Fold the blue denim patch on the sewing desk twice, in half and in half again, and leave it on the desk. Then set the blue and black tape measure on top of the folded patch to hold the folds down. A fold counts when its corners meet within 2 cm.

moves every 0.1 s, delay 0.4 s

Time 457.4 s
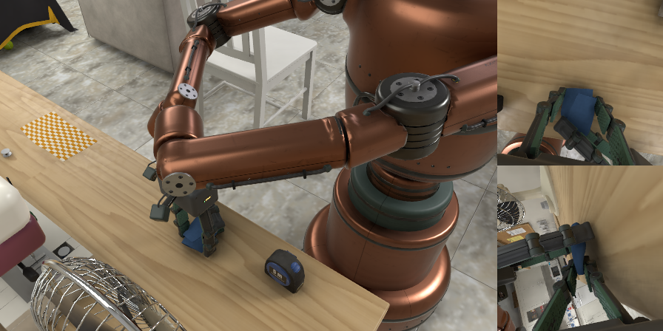C545 R481673383544529415487596525014e473639525 L472675375500600500425500566060e559601376

hold
hold
hold
hold
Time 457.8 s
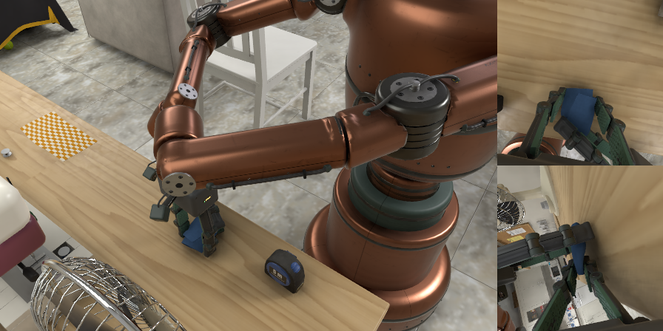C545 R481673383544529415487596525014e473639525 L472675375500600500425500566060e559601376

hold
hold
hold
hold
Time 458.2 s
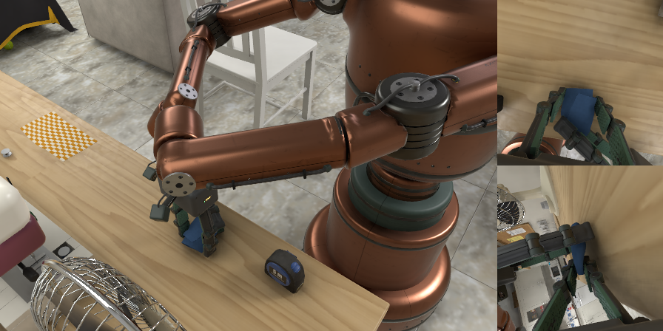C545 R481673383544529415487596525014e473639525 L472675375500600500425500566060e559601376

hold
hold
hold
hold
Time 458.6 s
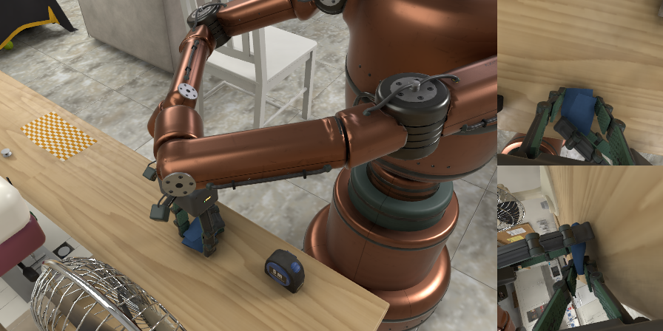C545 R481673383544529415487596525014e473639525 L472675375500600500425500566060e559601376

hold
hold
hold
hold
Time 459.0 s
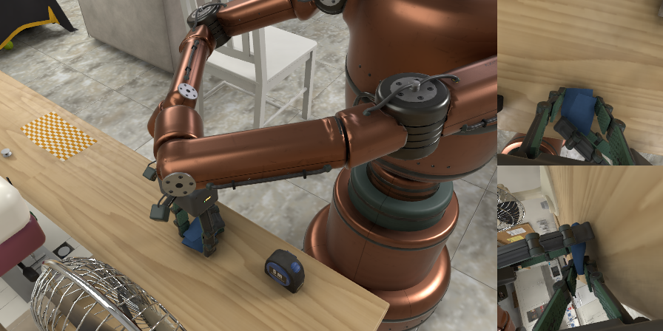C545 R481673383544529415487596525014e473639525 L472675375500600500425500566060e559601376

hold
hold
hold
hold
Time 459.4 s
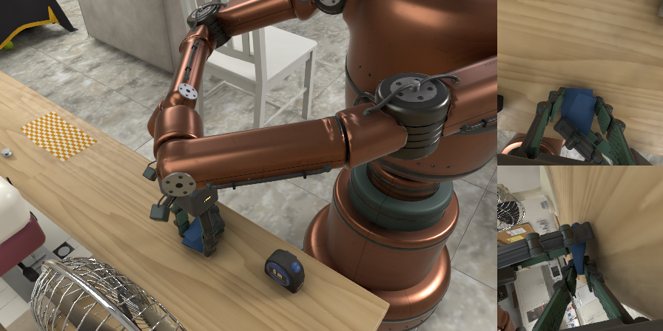C545 R481673383544529415487596525014e473639525 L472675375500600500425500566060e559601376

L501499500500500501508
hold
hold
hold
